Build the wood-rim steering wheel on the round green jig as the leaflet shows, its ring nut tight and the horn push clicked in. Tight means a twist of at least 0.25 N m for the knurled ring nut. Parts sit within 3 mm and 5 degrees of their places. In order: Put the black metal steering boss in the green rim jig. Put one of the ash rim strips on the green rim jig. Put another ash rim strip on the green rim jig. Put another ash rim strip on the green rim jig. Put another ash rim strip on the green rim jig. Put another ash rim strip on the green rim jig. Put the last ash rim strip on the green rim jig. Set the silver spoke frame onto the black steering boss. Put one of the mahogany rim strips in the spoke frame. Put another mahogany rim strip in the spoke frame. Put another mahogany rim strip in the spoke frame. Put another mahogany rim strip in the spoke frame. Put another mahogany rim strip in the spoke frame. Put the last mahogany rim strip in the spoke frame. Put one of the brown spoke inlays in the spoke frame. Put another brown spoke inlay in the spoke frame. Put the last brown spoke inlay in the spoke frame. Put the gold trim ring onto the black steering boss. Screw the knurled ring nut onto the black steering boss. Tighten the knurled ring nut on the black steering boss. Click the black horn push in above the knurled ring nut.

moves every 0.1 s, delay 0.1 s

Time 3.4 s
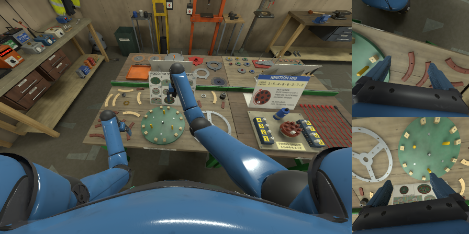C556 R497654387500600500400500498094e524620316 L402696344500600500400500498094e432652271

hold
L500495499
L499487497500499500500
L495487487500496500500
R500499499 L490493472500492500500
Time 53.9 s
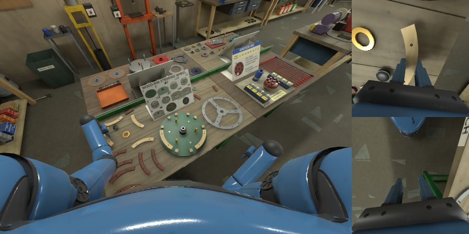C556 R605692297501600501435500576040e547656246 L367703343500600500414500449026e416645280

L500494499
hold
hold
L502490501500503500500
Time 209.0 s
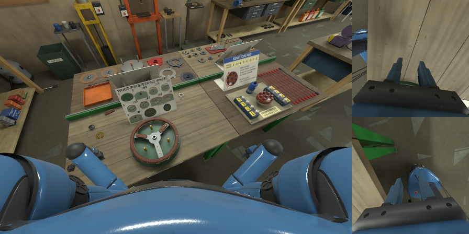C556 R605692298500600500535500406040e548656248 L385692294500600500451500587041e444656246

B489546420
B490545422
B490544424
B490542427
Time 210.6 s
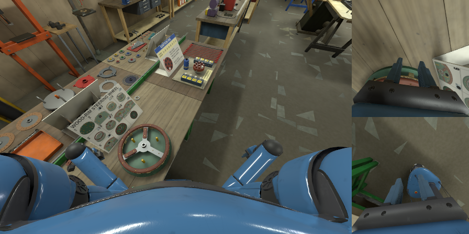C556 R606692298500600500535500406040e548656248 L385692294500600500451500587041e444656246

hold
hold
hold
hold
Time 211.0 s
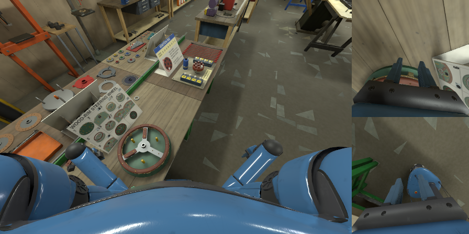C556 R605692298500600500535500406040e548656247 L385692294500600500451500587041e444656245

L489500501500497500496
L477499503500493500500
L466498504500489500500
L457497504500487500506
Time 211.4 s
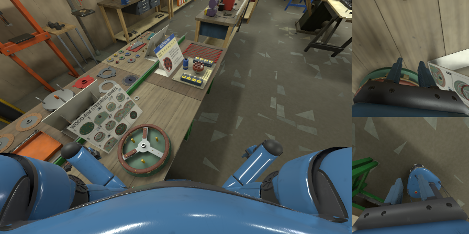C556 R605692298500600500535500406040e548656247 L373691295500600500440500580037e437656250

L452498504501486501500
L449500504501485502500
L449500504502484502500
L448499505502483503500
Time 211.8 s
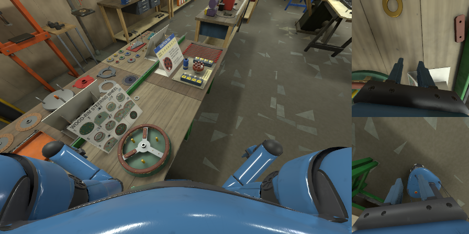C556 R605692298500600500535500406040e548656247 L353691297499600502425498566037e422653258

L448499505502484504500
L449500506502484503500
L449502507501484503500
L450504506500484502500
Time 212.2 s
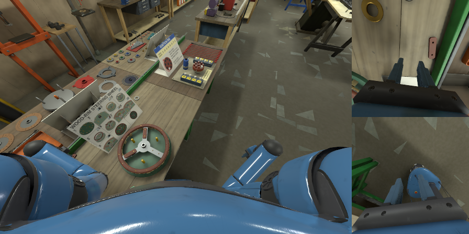C556 R605692298500600500535500406040e548656247 L330692300494600503411493545037e405646264

L457508505500485501500
L466512503500488501500
L480515502500492501500
L491515501501495501500
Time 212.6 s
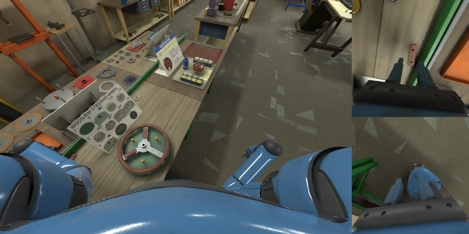C556 R606692298500600500535500406040e548656247 L315697301494600502404493528037e393638268

L498510501
L501503500500499501500
L501500500
hold
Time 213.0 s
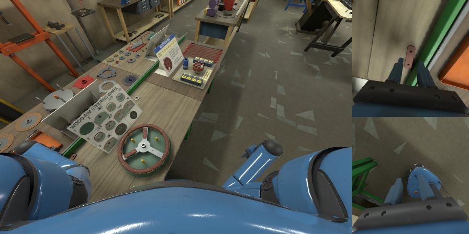C556 R605692298500600500535500406040e548656247 L314699301493600502404492525037e392638268

hold
L499503501500500502500
L498507502501500504500
L499515501
L499522499
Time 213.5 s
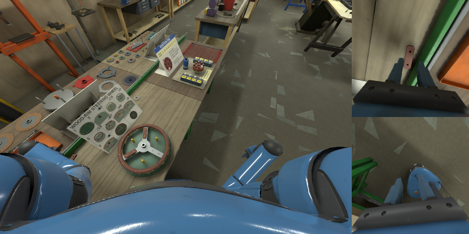C556 R605692298500600500535500406040e548656247 L314702302489599503404489525037e393639268

L500525499
L501525500
L501518501
L500508501
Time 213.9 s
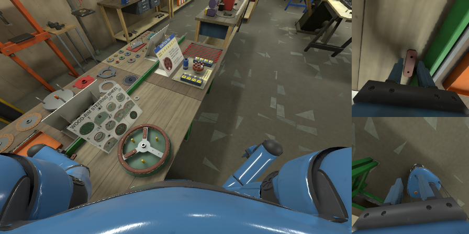C556 R605692298500600500535500406040e548656247 L314713302489599503404489525037e392638269

L499502500
hold
hold
L500500500500500500464
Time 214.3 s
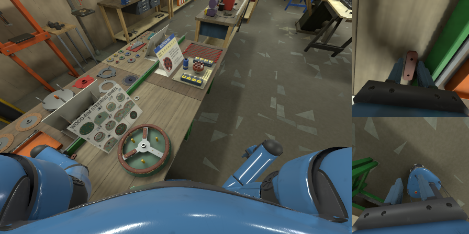C556 R605692298500600500535500406040e548656247 L314714302489599503404489525037e391637269

hold
hold
hold
hold
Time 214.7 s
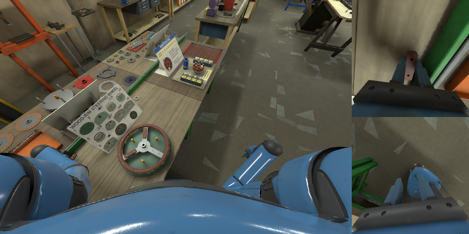C556 R605692298500600500535500406040e548656247 L314714302489599503404489525026e391637269

hold
L500498500
L500492500
L500484500
L500475500
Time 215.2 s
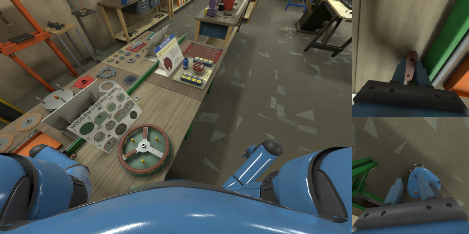C556 R605692298500600500535500406040e548656247 L314710302489599503404488525026e392638269

L500471500
L500480500
hold
hold
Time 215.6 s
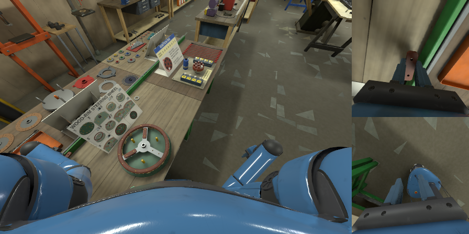C556 R605692298500600500535500406040e548656247 L314702302489599503404489525026e393639268

hold
hold
hold
L503489499500503500500
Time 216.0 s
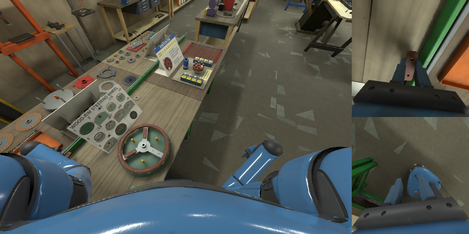C556 R605692298500600500535500406040e548656247 L314702302489599503404489525026e393639268

L509479498500507500500
L521478497500511500500
L534481495500514500500
L543488496500516500500
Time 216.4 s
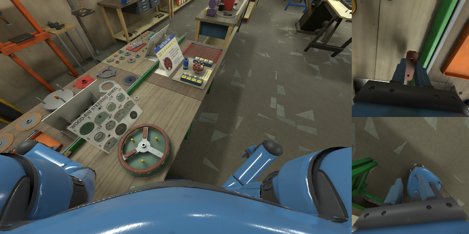C556 R605692298500600500535500406040e548656247 L325692300489599505410488543026e402644265

L549494498500517499500
L551498501499517499500
L551501503499517499500
L551502505500517499500
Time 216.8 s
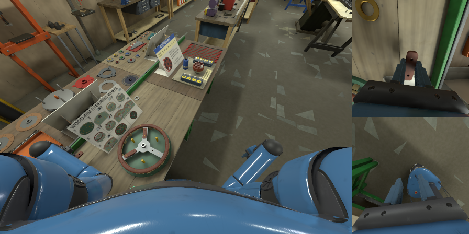C556 R605692298500600500535500406040e548656247 L344692301490599507422488562026e418652260

L551502507500518499500
L552501509500518499500
L553500510500517499500
L554501511500517499500
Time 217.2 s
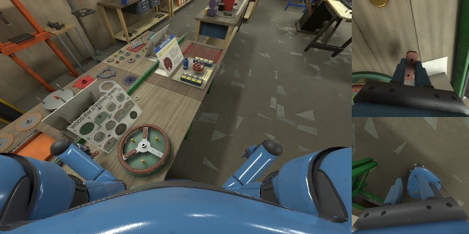C556 R605692298500600500535500406040e548656247 L367692305493599509442489580026e433655253

L553502511500517499500
L551502510500517500500
L550501510501517500500
L549500511501518499500
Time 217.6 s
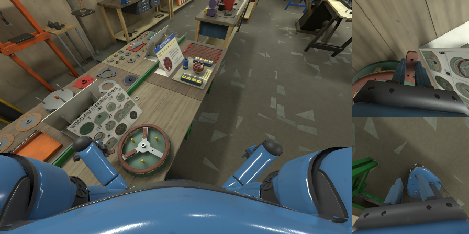C556 R605692298500600500535500406040e548656247 L393692310495599511468488594026e443656245

L549499511500518499500
L549500510500517499500
L550500508500517499500
L551500507500517499500
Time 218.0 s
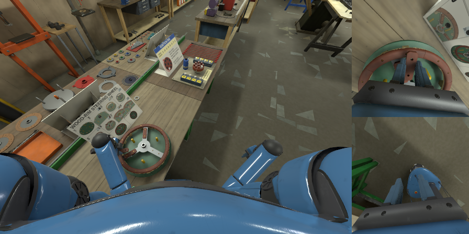C556 R605692298500600500535500406040e548656247 L415692314498599511494489599026e446655238

L552500506500517499500
L553500505500517499500
L554501504500517499500
L553500502500517499500
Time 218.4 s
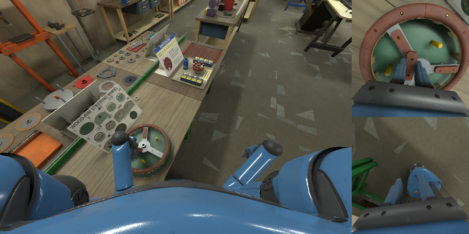C556 R605692298500600500535500406040e548656247 L438692316501599511520489597026e443655233

L551499500500517498500
L545500498500515498500
L539502498500514499500
L528506498500510499500
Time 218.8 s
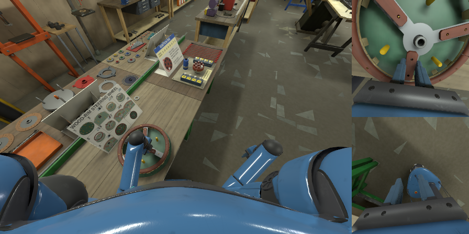C556 R605692298500600500535500406040e548656247 L456692315504599510540489591026e439655233

L518509498500506499500
L509506498
L503502500500501500500
L500500500
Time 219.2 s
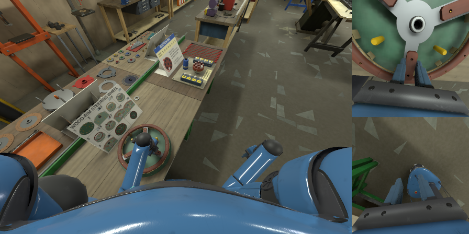C556 R605692298500600500535500406040e548656247 L460695314505599510545489589026e438655233

hold
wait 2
L500502500
L500504500
L500505500
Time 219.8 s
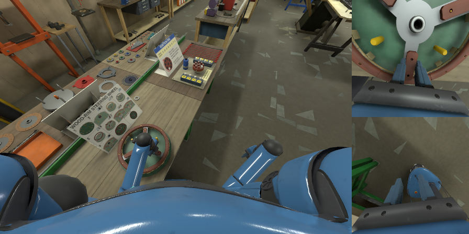C556 R605692298500600500535500406040e548656247 L460696314505599510545489589026e438655233

L500506500
L500507500
L500508499
L500507499
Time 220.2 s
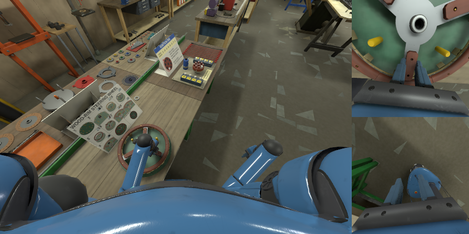C556 R605692298500600500535500406040e548656247 L460699314505599510545489589026e438655232

L500506500
L500502500
L500500500
hold
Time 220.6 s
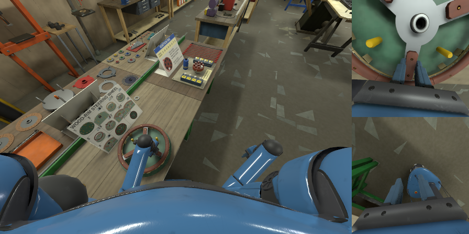C556 R605692298500600500535500406040e548656247 L460700314505599510545489589026e438654232

hold
L500500500500500500515
hold
hold
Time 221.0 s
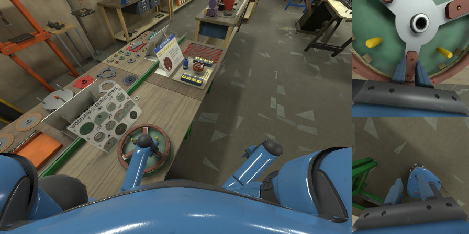C556 R605692298500600500535500406040e548656247 L460700314505599510545489589040e438655232

hold
hold
hold
L499493500
L498482501
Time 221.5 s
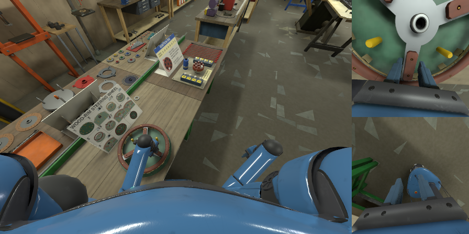C556 R605692298500600500535500406040e548656247 L460698314505599510545489589041e438655232

L487479502500498500500
L469485503500495500500
L455492502500493500500
L448497498500492500500
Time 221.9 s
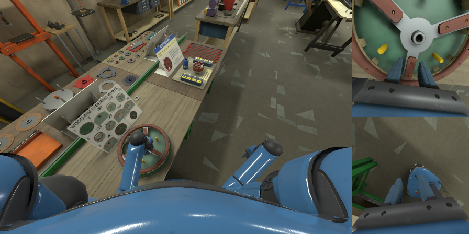C556 R605692298500600500535500406040e548656247 L445692315505599510537489592041e441655232

L445499495500491500533
L445499492500492501500
L445499489499492502500
L447499485498491502500
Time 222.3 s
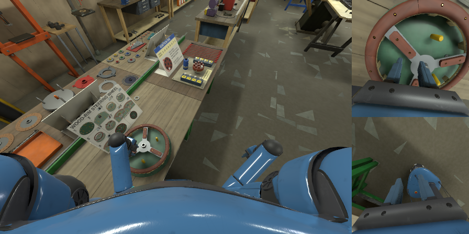C556 R605692298500600500535500406040e548656247 L421691311503599510525490596048e447655233

L448500481497492501500
L448501477497492501500
L449501474497492501500
L452500474497492502500
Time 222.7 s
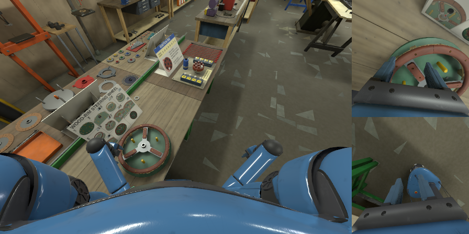C556 R605692298500600500535500406040e548656247 L398691301502600507513493599074e448655239

L455501473497491502500
L457501473497491501500
L457501470496492501500
L457500468496492501500
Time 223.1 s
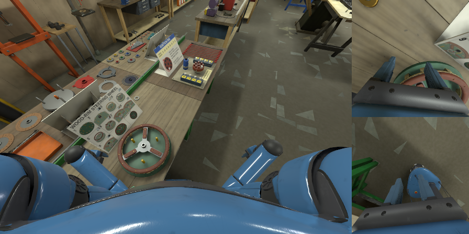C556 R605692298500600500535500406040e548656247 L381692290500600503502497600074e444656245

L457500466497492500500
L458500464498492500500
L458501462499492501500
L459502461499492501500
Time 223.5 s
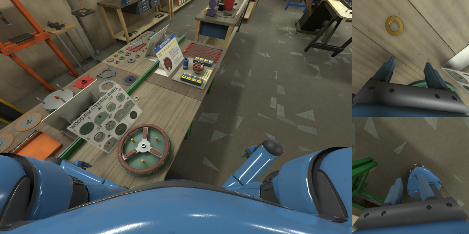C556 R605692298500600500535500406040e548656247 L363692274500600501489499599074e435655249

L464508465499492501500
L472519471499492501500
L483526480499494500500
L492526491499496500500
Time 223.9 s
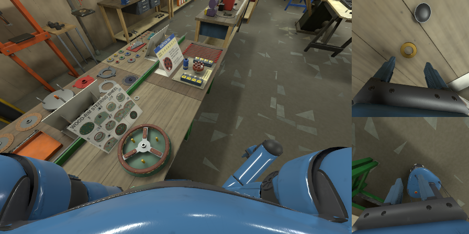C556 R605692298500600500535500406040e548656247 L350700261501600500478500597074e428655249

L498519498500498501500
hold
L500501500
hold
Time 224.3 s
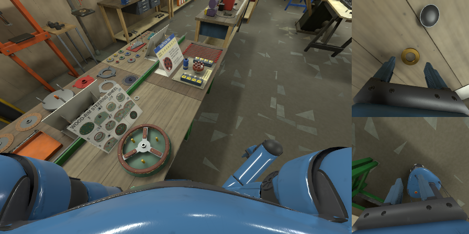C556 R605692298500600500535500406040e548656247 L350704260500600500476500597074e428655249

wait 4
L500500500
hold
hold
L499509500
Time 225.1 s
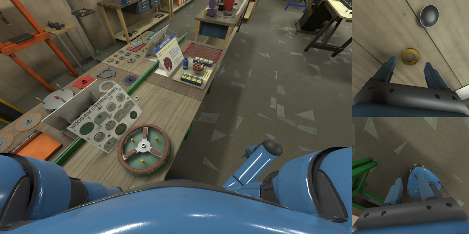C556 R605692298500600500535500406040e548656247 L350704260500600500477500597074e428655249

L498519499
L498522500
L499520501
L500514501
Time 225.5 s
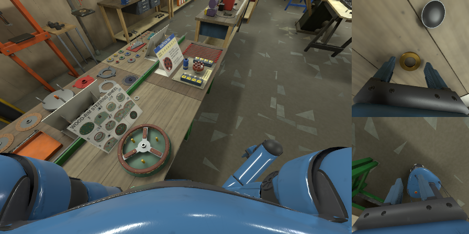C556 R605692298500600500535500406040e548656247 L349714261500600500477500597074e428655249

L500507500
L500503499
hold
hold
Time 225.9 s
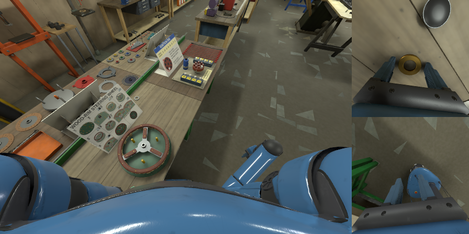C556 R605692298500600500535500406040e548656247 L349715260500600500477500597074e428655249

L500499500500500500460
L500500500500500500460
L500500500500500500460
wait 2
L500499500500500500460
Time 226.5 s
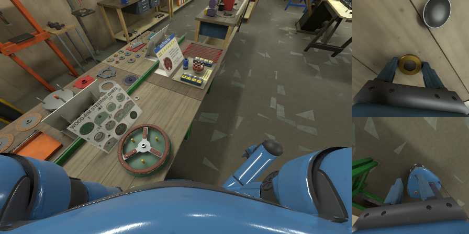C556 R605692298500600500535500406040e548656247 L349715260500600500477500597057e428655249

L500500500500500500490
L500500500500500500490
L500498500500500500490
L499491500
L498483500
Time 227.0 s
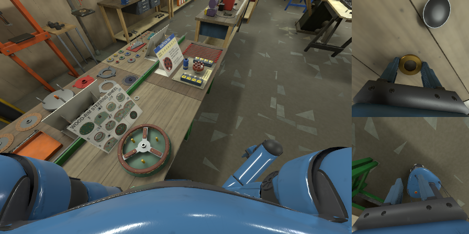C556 R605692298500600500535500406040e548656247 L349713260500600500477500597057e428655249

L499474500
L500469499
L501480499
L501494500
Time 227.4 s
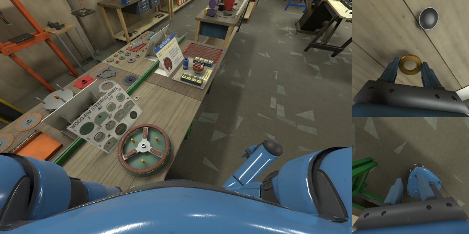C556 R605692298500600500535500406040e548656247 L348703260500600500477500597057e427655249

hold
hold
L502490501
L506479504
L516475511
